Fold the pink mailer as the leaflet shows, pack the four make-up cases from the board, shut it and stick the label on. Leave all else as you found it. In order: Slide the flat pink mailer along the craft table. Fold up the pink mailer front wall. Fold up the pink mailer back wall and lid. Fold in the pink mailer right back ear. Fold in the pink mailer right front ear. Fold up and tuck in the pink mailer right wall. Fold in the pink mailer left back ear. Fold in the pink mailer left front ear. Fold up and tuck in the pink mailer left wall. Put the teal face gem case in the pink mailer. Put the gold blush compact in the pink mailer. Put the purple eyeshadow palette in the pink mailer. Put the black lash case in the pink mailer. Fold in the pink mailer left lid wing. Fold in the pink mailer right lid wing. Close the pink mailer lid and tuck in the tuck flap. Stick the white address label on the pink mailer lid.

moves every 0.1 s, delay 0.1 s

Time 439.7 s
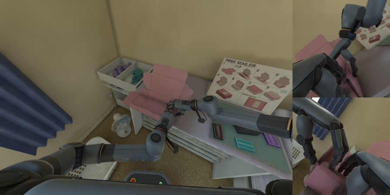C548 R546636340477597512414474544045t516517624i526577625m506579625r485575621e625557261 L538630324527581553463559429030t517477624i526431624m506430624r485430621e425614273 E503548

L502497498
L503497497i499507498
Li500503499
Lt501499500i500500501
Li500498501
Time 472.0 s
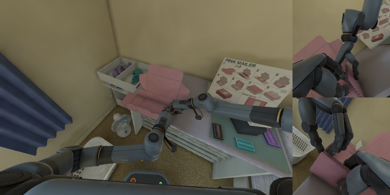C548 R548641342489599506411487543003t516540621i525559623m506560623r486561620e621554269 L535629325526580554464560429019t518469624i525437623m506428624r485427621e424615270 E503548

L501509499
L502511499
L502511499
L501512499
L501512500
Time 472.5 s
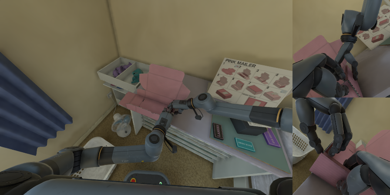C548 R548641342489599505411488543003t515540622i525559623m506561623r486562620e621555269 L536630324527579555465562429019t518468624i525436623m506428624r485427621e425615270 E503548

L501513501
R500501501 L500501501500500500500
hold
Rt507530485i499482493m500491497r500494498 L501501501
hold
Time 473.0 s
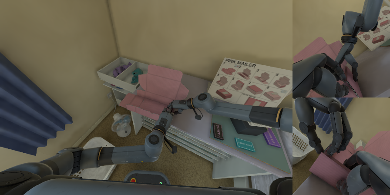C548 R547641342488599505410487543003t515540622i525559624m506561623r486562620e621555269 L536630324528578556466563430017t518468624i525439622m506428624r485427621e424615269 E503548

hold
L500502500
L500497499i500502500
L499492498i500499500
L498488497t500503500i500496501m500498500r500498500
